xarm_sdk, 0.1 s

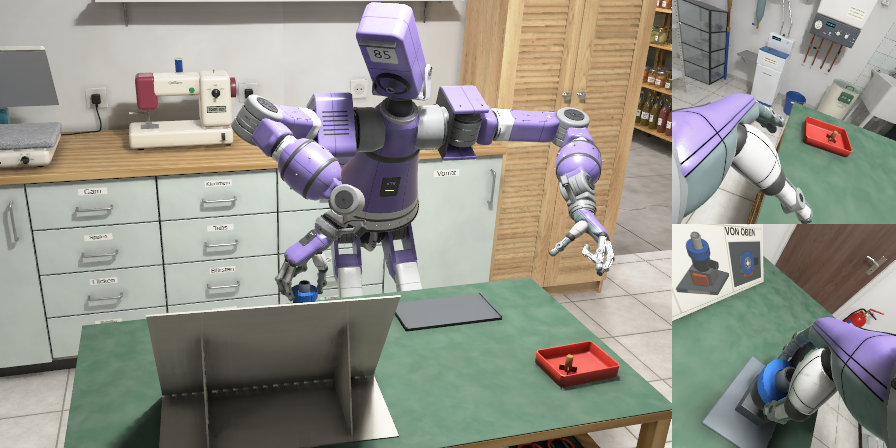R 510 -327 922, 0 0 -100, 17 -99 0, 53, tips 16 13 124, 24 80 125, 7 81 125, -10 41 57. L 529 318 955, 40 -66 -64, -85 -52 0, 96, tips 15 12 123, 24 -106 124, 7 -106 126, -10 -40 66. Base. Camera 1861 -552 1650, -90 20 -38, 20 98 2
right.set_servo_cartesian([510.3, -326.9, 922.0, -179.9, -0.3, 9.6])
right.set_gripper_position(465)
right.move_thumb(15.6, 12.9, 124.4)
right.move_index(23.6, 80.2, 125.1)
right.move_middle(6.7, 80.8, 124.9)
right.move_ring(-10.1, 41.3, 57.0)
left.set_servo_cartesian([529.4, 318.0, 955.1, 179.6, -50.4, -58.1])
left.set_gripper_position(850)
left.move_thumb(14.6, 12.4, 122.9)
left.move_index(23.9, -106.0, 124.2)
left.move_middle(6.6, -106.3, 125.6)
left.move_ring(-9.7, -40.4, 65.7)
base.move(0.0, 0.0, 0.0)

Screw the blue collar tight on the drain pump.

right.set_servo_cartesian([509.2, -328.0, 921.3, -180.0, 0.0, -17.5])
right.set_gripper_position(334)
right.move_thumb(15.6, 26.7, 122.4)
right.move_index(23.1, 76.1, 124.7)
right.move_middle(6.1, 73.9, 123.8)
right.move_ring(-10.1, 41.8, 56.6)
left.set_servo_cartesian([529.1, 317.8, 955.0, 179.6, -50.5, -58.1])
left.move_thumb(14.6, 12.4, 123.0)
left.move_index(23.9, -106.0, 124.4)
left.move_middle(6.6, -106.5, 125.6)
left.move_ring(-9.7, -40.7, 65.3)
